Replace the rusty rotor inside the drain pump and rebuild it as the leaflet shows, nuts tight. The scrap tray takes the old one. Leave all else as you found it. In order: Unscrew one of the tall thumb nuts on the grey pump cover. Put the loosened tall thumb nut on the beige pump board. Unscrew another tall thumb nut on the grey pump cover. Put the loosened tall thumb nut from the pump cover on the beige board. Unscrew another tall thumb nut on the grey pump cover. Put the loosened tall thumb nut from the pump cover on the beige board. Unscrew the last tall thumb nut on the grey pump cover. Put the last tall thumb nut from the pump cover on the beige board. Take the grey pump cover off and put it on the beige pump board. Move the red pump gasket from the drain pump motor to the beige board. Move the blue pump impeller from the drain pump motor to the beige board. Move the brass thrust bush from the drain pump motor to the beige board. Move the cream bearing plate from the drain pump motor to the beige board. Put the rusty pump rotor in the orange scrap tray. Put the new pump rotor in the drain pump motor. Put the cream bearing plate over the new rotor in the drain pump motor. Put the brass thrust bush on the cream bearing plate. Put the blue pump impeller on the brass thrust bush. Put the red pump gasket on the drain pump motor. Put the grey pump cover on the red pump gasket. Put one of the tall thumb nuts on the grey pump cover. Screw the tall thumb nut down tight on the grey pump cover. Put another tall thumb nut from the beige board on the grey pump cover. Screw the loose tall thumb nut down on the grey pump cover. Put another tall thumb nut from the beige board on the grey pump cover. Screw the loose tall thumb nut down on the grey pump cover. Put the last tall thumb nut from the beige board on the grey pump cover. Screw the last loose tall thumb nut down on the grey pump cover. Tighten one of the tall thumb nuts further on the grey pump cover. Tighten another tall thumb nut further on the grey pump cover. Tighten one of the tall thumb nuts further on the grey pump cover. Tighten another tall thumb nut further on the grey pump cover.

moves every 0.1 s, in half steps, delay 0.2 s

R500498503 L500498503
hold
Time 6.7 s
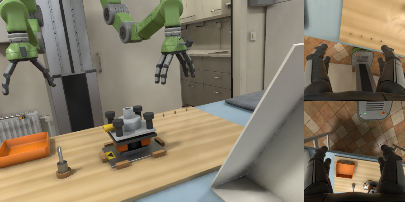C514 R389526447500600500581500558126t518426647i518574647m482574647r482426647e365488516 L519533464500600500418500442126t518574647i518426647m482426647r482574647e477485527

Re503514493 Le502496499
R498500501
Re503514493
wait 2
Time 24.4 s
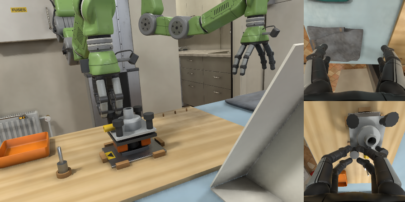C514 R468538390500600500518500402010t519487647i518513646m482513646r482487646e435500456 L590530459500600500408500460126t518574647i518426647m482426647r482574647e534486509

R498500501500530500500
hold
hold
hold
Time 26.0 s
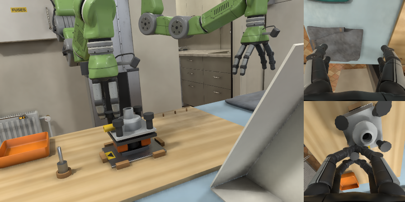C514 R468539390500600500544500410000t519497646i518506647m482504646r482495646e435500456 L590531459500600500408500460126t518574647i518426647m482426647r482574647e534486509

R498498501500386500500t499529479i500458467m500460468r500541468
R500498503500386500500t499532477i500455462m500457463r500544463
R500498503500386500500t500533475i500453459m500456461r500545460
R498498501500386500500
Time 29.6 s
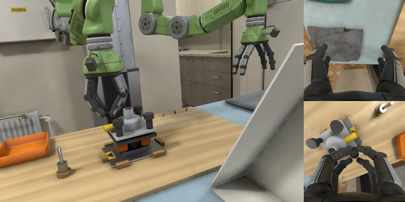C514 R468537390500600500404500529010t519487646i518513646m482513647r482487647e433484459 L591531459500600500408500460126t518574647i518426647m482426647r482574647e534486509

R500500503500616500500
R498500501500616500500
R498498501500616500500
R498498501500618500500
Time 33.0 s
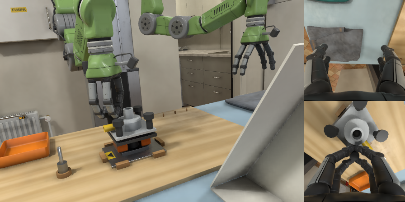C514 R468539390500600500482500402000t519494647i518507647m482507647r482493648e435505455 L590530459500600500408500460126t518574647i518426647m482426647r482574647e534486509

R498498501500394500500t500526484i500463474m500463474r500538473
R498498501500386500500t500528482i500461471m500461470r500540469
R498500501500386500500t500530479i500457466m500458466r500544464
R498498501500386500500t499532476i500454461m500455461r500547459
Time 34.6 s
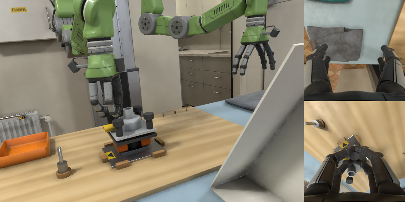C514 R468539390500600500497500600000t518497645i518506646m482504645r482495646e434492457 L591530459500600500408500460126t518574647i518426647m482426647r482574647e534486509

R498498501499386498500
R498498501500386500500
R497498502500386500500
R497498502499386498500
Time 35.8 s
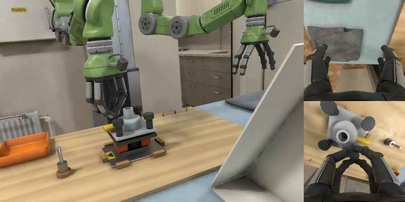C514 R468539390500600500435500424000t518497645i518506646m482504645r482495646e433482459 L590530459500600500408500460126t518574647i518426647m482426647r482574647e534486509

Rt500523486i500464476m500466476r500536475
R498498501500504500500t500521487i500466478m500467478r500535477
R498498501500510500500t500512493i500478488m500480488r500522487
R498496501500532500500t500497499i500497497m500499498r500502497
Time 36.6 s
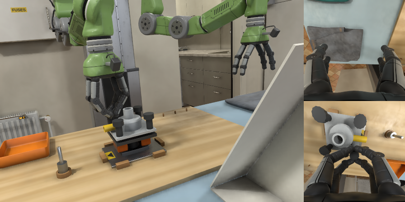C514 R468538390500600500407500463005t519489646i518510646m482510646r482490646e433484459 L590531459500600500408500460126t518574647i518426647m482426647r482574647e534486509

R497496502500616500500
R500498503500616500500
R498498501500616500500
R498498501500618500500
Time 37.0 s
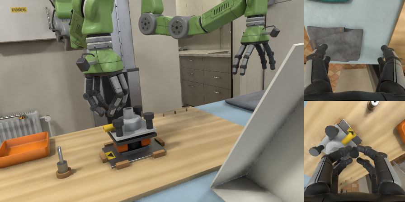C514 R468537390500600500419501559010t519487646i518513646m482513647r482487647e433488458 L590530459500600500408500460126t518574647i518426647m482426647r482574647e534486509

R498500501500618500500
R498500501500616500500
R498498501500616500500
R498498501500616500500
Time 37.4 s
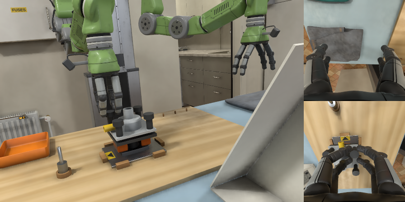C514 R468537390500600499484501599010t519487646i518513646m482513647r482487647e434492457 L591531459500600500408500460126t518574647i518426647m482426647r482574647e534486509

R498498501500616500500
R498500501502618499500
R498500501502616499500
R497500502500616500500
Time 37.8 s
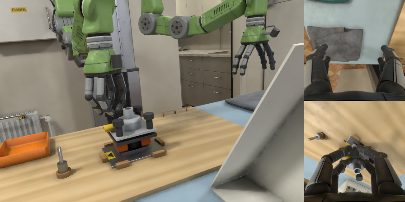C514 R468537390500600500567500574010t519487646i518513646m482513647r482487647e434496456 L591530459500600500408500460126t518574647i518426647m482426647r482574647e534486509

R498498504500616500500e502504496
R500498503500616500500e502496496
R498498501500616500500e502496496
R498500501500618500500e500496497 Le502502499
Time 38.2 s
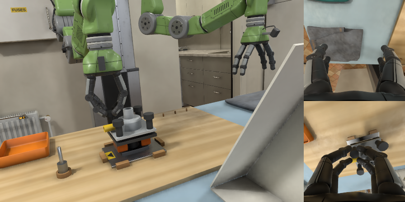C514 R468537390500600500600500495010t519487646i518513646m482513647r482487647e435498456 L591530459500600500408500460126t518574647i518426647m482426647r482574647e534485509

R498498501500618500500
R497500502500618500500
R498504501499616498500
R498508501499616498500
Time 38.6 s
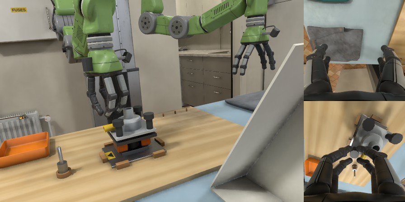C514 R468537390499600500559501419010t519487646i518513646m482513647r482487647e435499455 L591531459500600500408500460126t518574647i518426647m482426647r482574647e534486509

R498510501500616500500
R497508502500598500500
R498502504500552500500
R497498502500516500500
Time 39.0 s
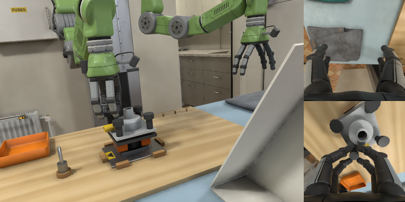C514 R468539390500600500479500402010t519487646i518513646m482513647r482487647e435503455 L591531459500600500408500460126t518574647i518426647m482426647r482574647e534486509

R498498501
hold
hold
Rt500504500i500497500m500495500r500504500
Rt500505500i500496500m500494500r500505500
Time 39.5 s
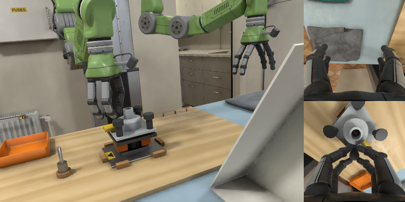C514 R468539390500600500472500404010t519487646i518513646m482513647r482487647e435503455 L590530459500600500408500460126t518574647i518426647m482426647r482574647e534486509

Rr500505500
Rt500505500i500496500m500494499r500505500
R500498503500492500500t500505500i500496500r500505500
R500498503500472500500i500496500m500496500
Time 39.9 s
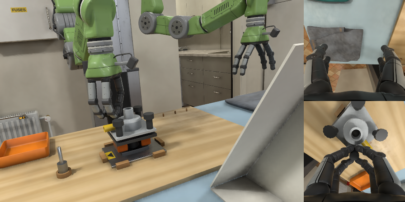C514 R468539390500600500473500404001t519492646i518509646m482508647r482492647e435503455 L591531459500600500408500460126t518574647i518426647m482426647r482574647e534486509

R498498501500446500500t500503499i500497499m500495498r500505498
R498500501500416500500t500513493i500481490m500480489r500520489
R498498501499394498500t500521488i500470482m500470481r500531481
R498498501499386498500t500527482i500462473m500462472r500539471
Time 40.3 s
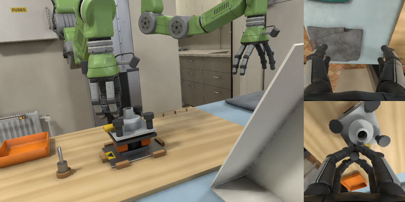C514 R468539390500600500512500401000t519496646i518507646m482505647r482494647e435502455 L590530459500600500408500460126t518574647i518426647m482426647r482574647e534486509

R498498501500386500500t500529480i500459469m500459468r500542467
R498498501500386500500t499531477i500456464m500457463r500545462
R498498501500386500500t499532475i500455461m500456460r500547459
R498498501500386500500i500455462m500456461
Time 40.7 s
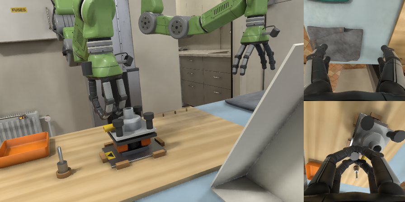C514 R468539390500600500584500446000t519497646i518506646m482503645r482494646e435500456 L590530459500600500408500460126t518574647i518426647m482426647r482574647e534486509

R498496501500384500500
R498496501500384500500
R498498501500386500500
R498498501500386500500
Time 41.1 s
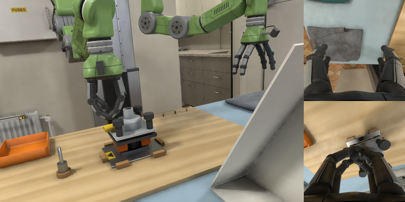C514 R468539390500600500596500530000t519498645i518506646m482503645r482495646e434497456 L590531459500600500408500460126t518574647i518426647m482426647r482574647e534486509

R498498501500386500500
R498498501500386500500
R498498501499386498500
R498498501499386498500
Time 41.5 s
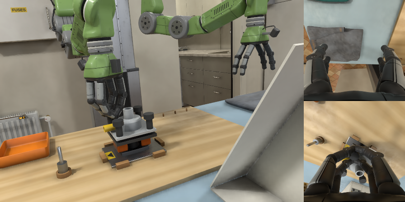C514 R468539390499600500539500592000t519498645i518506646m482503645r482495646e434493457 L591530459500600500408500460126t518574647i518426647m482426647r482574647e534486509

R498498501500386500500
R498498501500386500500
R498498501499384498500
R498498501499386498500
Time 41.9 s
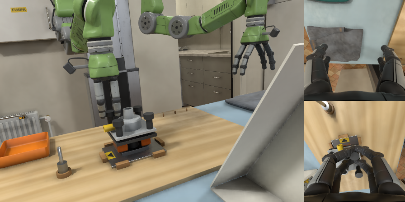C514 R468539390500600500454500589000t519498645i518507646m482503645r482495646e434490458 L590530459500600500408500460126t518574647i518426647m482426647r482574647e534486509

R498498501500386500500
R498498501498386501500
R498498501499386498500
R498498501500386500500
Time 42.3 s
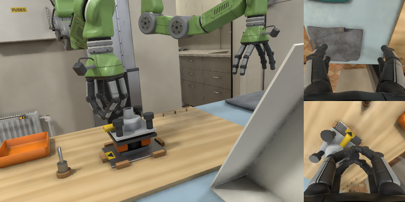C514 R468539390500600500401500511000t519498645i518507646m482503645r482495646e433486458 L591531459500600500408500460126t518574647i518426647m482426647r482574647e534486509

R498498501500386500500
R498498501500386500500
R498498501500404500500
R498498501499448498500
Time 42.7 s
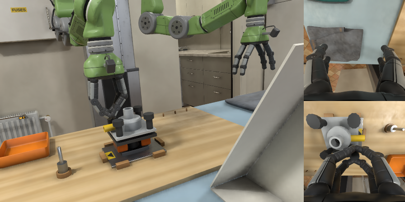C514 R468539390500600500420500440000t519498645i518506646m482503645r482495646e433482459 L590530459500600500408500460126t518574647i518426647m482426647r482574647e534486509

Re502468499
R498498501500498500500t500528480i500459468m500460467r500543466
R498498501t500523486i500465477m500466476r500536475
Rt500523485i500465476
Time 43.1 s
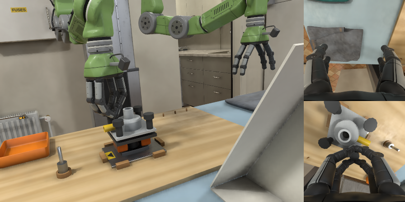C514 R468539390500600500436500423000t519498645i518507646m482503645r482494646e433480459 L590530459500600500408500460126t518574647i518426647m482426647r482574647e534486509

R498498501500504500500t500522486i500467478m500468477r500535476
R498498501500510500500t499512493i500478488m500480488r500522487
R498496501500532500500t499497499i500497498m500499498r500503497
R498492501500572500500t499490501i500506501m500509501r500493500e500488497 Le502502499
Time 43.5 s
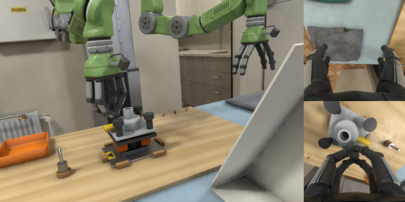C514 R468539390500600500431500427000t519496646i518506646m482504646r482494646e433481459 L590530459500600500408500460126t518574647i518426647m482426647r482574647e534486509

R498488501500604500500i500507501r500493500e500492497
R498488501500616500500t500494501m500507501e500504497
R500492503500618500500r500496501
R498494501500618500500
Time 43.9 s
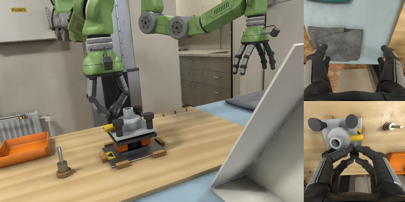C514 R468537390500600500400500496009t518487646i518512647m482512647r482488646e433480459 L591531459500600500408500460126t518574647i518426647m482426647r482574647e534486509

R497498502500616500500r500499500
R497500502500616500500
R498500501500616500500
R498500501500618500500
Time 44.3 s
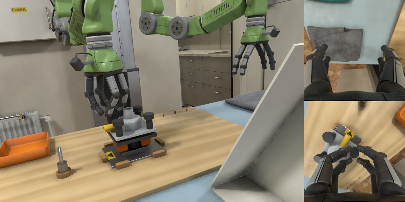C514 R468536390500600500426500567011t518487647i518513647m482513647r482487647e433484459 L591530459500600500408500460126t518574647i518426647m482426647r482574647e534486508

R498500501500618500500
R498498501500616500500
R498498501500616500500
R500498503500616500500
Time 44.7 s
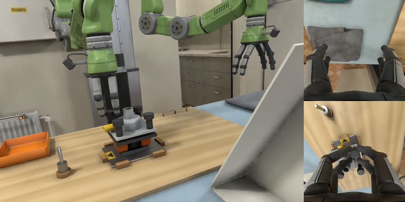C514 R468536390500600500517500598011t518487647i518513647m482513647r482487646e434489458 L591530459500600500408500460126t518574647i518426647m482426647r482574647e534486508

R500498503500616500500
R498500501500616500500
R498498501500616500500
R497498502502616499500
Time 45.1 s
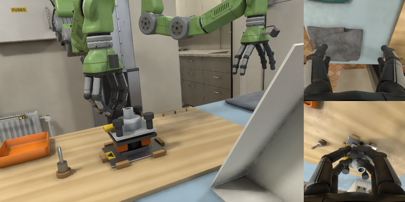C514 R468536390500600499582501558011t518487647i518513647m482513647r482487646e434493457 L590530459500600500408500460126t518574647i518426647m482426647r482574647e534486508

R498500501500618500500e501508494
R498500501500618500500
R498498501500616500500
R497498502500616500500
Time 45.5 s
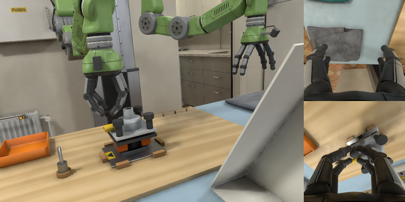C514 R468536390500600500596500473011t518487647i518513647m482513647r482487646e435496456 L591530459500600500408500460126t518574647i518426647m482426647r482574647e534486509

R497500502500616500500e502506496
R498506501500616500500e500502500
R498510501499616498500
R498510501499616498500
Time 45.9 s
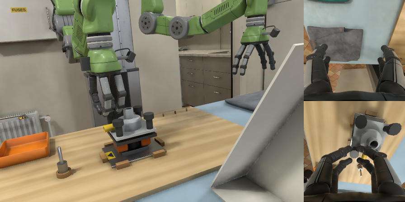C514 R468537390500600501539501408011t518487647i518513647m482513647r482487646e435498456 L591530459500600500408500460126t518574647i518426647m482426647r482574647e534486509

R498504501500598500500
R497502502500554500500
hold
hold
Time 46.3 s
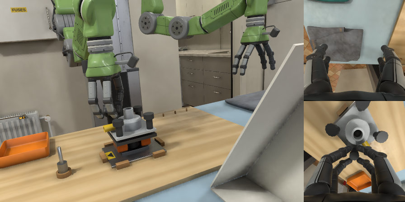C514 R468539390500600500472500404011t518487647i518513647m482513647r482487646e435501455 L591531459500600500408500460126t518574647i518426647m482426647r482574647e534486509

R498498501
Rt500504500i500495500m500495500r500504500
Rt500505500r500505500
Rt500505500i500494500m500495500
Rt500505500i500494500m500494500r500505500
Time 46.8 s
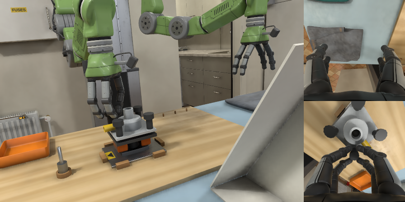C514 R468539390500600500473500404005t518489647i518510647m482511647r482489647e435501455 L590530459500600500408500460126t518574647i518426647m482426647r482574647e534486509

R498498501500492500500t500505500m500495500r500505500
R498498501500472500500t500502500i500498500m500498500r500503500
R498500504500446500500t500511495i500484492m500485492r500515493
R497500502500416500500t500520489i500470482m500471483r500528483
